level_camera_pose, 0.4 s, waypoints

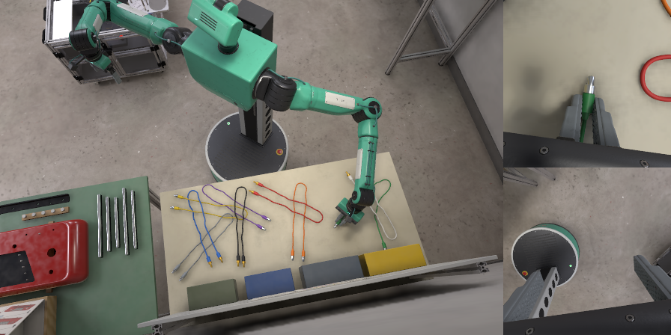R -643 1171 858, 0 100 0, -85 0 53, 110. L 361 1530 295, -29 90 -31, -72 0 69, 13. Base. Camera 1546, -3 94 35, 100 3 0
R339793464500600500415500553110 L590883324471590469428500569013 B500500500

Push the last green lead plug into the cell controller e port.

L589875324470590468427500568000
